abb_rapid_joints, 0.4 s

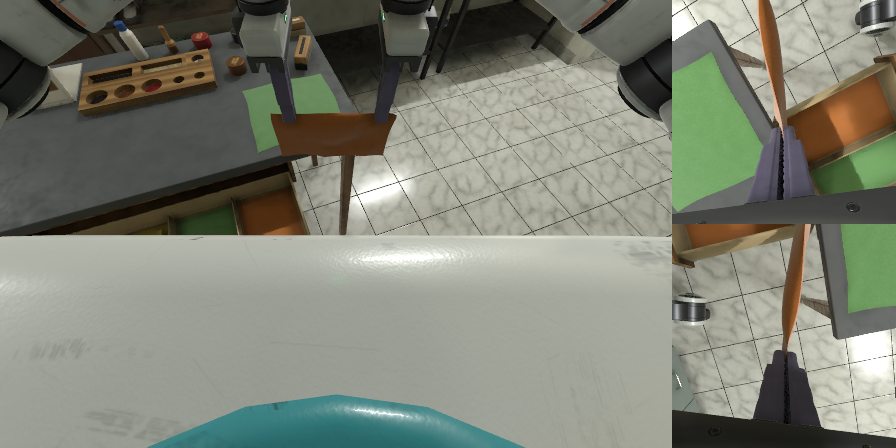R joints 89 21 -76 82 87 -104 -29, 507 -89 942, 0 0 -100, 100 -1 0, 2. L joints 89 22 -76 83 87 -103 -29, 507 93 942, 0 0 -100, -100 0 0, 2. Torso joints 310. Base. Head 0 66. Camera 130 0 1256, 41 0 -91, 0 -100 0
T_ROB_R: MoveAbsJ [88.8,20.8,-76.0,81.7,87.0,-103.5,-28.8], vmax, fine, tool0;
T_ROB_R: g_MoveTo 2.3;
T_ROB_L: MoveAbsJ [88.9,21.7,-76.3,82.5,87.3,-103.0,-29.5], vmax, fine, tool0;
T_ROB_L: g_MoveTo 2.3;
Set_torso [310.1];
Set_base [0.0,0.0,0.0];
Set_head [0.0,65.9];

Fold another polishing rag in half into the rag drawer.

T_ROB_R: MoveAbsJ [88.8,20.9,-76.0,82.0,87.0,-103.4,-28.7], vmax, fine, tool0;
T_ROB_R: g_MoveTo 2.1;
T_ROB_L: MoveAbsJ [89.0,21.6,-76.3,82.4,87.3,-103.1,-29.4], vmax, fine, tool0;
T_ROB_L: g_MoveTo 2.2;
Set_base [0.0,0.0,11.7];
